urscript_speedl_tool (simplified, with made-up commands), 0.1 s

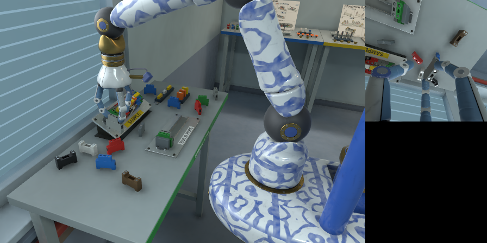R -176 383 710, -1 100 0, -51 0 -86, 46, tips 0 -37 146, 26 13 148, -25 13 148. Base. Camera 551, 2 49 87, 100 -4 0

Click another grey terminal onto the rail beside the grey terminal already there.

speedl(in_tool([0.099, -0.239, 0.000, -0.01, 0.00, -0.30]), a=5)
rq_move(198)
set_thumb([0.000, 0.000, 0.000])
set_index([0.000, 0.000, 0.000])
set_middle([0.000, 0.000, 0.000])
set_base([0.000, 0.000, 0.00])
